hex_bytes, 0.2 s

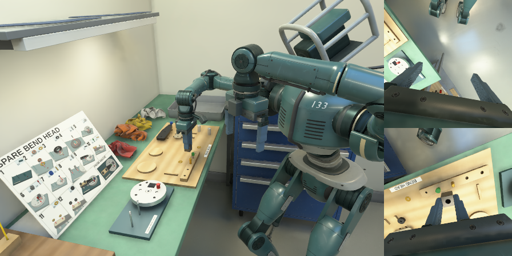R -38 552 998, 1 100 0, -38 0 -93, 26. L 126 335 633, 0 100 0, 53 0 -85, 110. Base. Camera 662, -2 43 90, 100 4 0

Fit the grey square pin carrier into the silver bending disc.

771A287B77F27FF7C1FFE800800800800800800000800800800
